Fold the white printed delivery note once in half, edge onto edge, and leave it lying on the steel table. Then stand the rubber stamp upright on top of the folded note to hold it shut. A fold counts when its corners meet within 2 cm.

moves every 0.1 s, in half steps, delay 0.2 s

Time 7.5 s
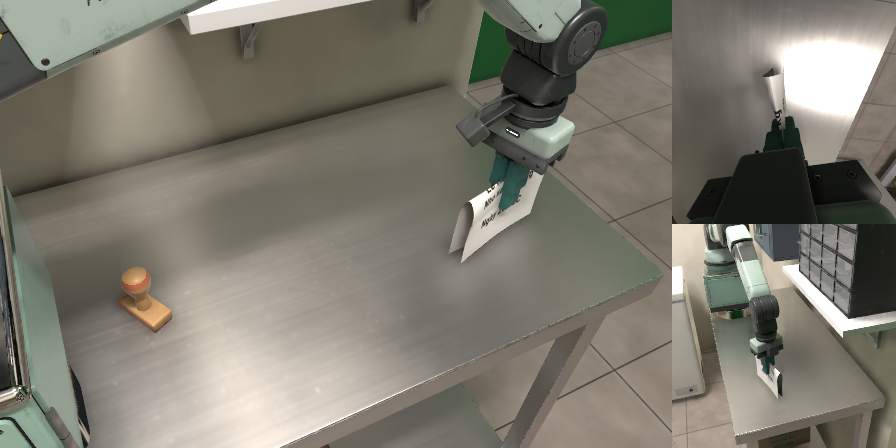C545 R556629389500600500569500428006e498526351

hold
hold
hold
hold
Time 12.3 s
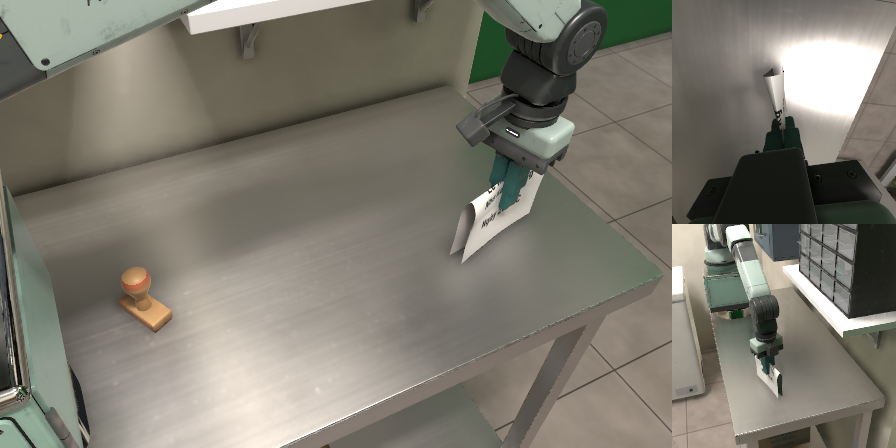C545 R556629389500600500569500428006e498526351

hold
hold
hold
hold
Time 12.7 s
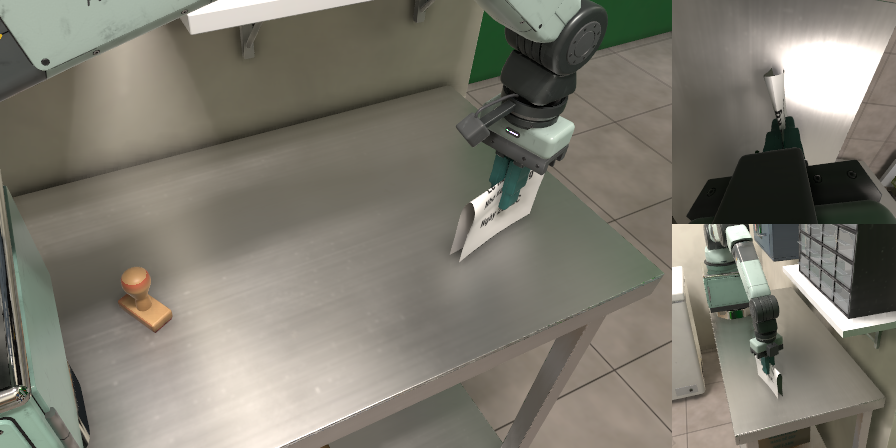C545 R556629389500600500569500428006e498526351

R498500500502500502500
R488502498510500510500
R479506494518500520500
R473506492525500526500
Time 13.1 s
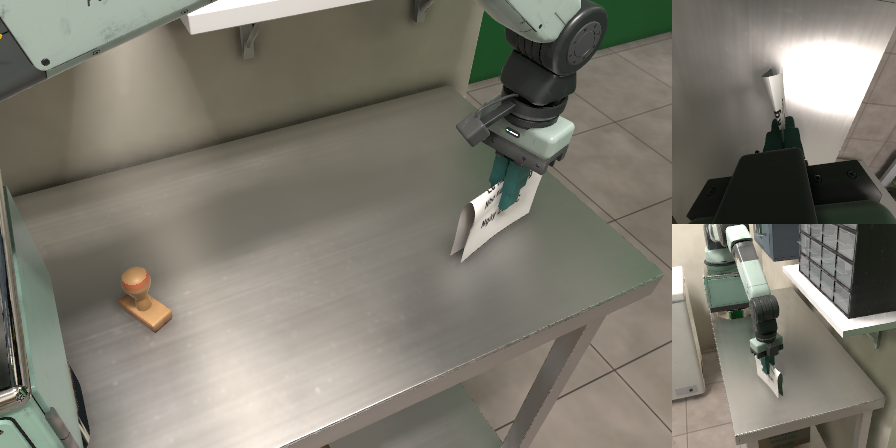C545 R556629389499600501569502428006e499526350

R471506494527500526500
R473506492527500526500
R473508492527500526500
R477510493527500526500
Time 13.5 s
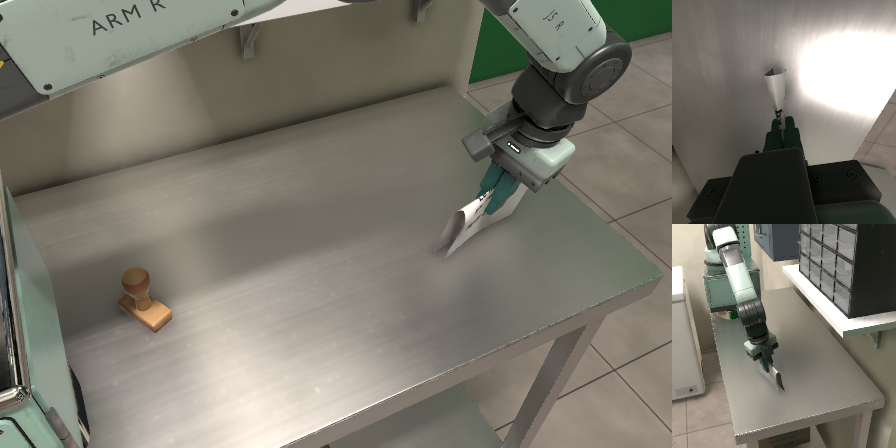C545 R550630388482597519567526430006e504528338

R479512492527500526500
R484516490527500526500
R488520487527500526500
R492526488527500526500
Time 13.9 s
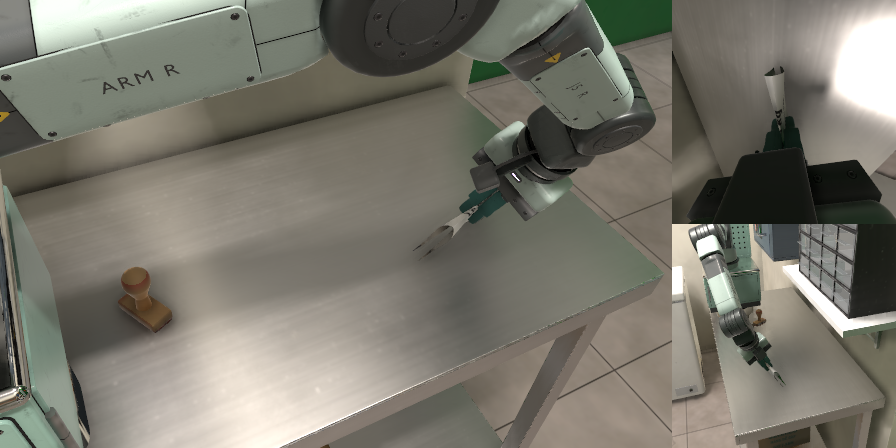C545 R545632386466587536560550437006e509536328

R495530487525500526500
R501532486519500518500
R503530486510502510534
R500510498500500500500
